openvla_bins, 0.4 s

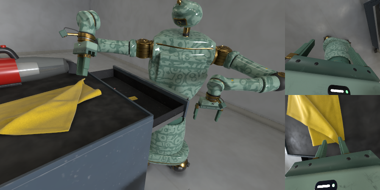R -250 -92 618, -15 99 6, -75 -15 65, 36. L 354 129 840, -7 89 45, -100 -10 2, 110. Camera 1241, 8 -89 -45

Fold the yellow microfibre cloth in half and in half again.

133 146 69 118 76 123 84 128 128 128 128 128 128 255
